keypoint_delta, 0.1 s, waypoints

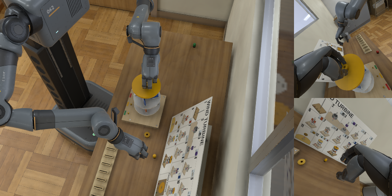R -72 1182 428, 3 100 -1, 92 -3 -39, 39, tips 17 19 123, 26 75 125, 6 74 124, -13 40 66. L -23 1092 698, -2 100 -5, 1 5 100, 12, tips 17 -34 123, 25 -65 124, 6 -59 124, -14 -43 56. Base. Camera 1337, -2 87 49, 100 2 0

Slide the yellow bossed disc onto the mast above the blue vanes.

R500500500495501502503500499t500500500i500500500m500500500r500500500 L499500499499499489499500513t505473488i499518493m500511495r500500500 B500500500
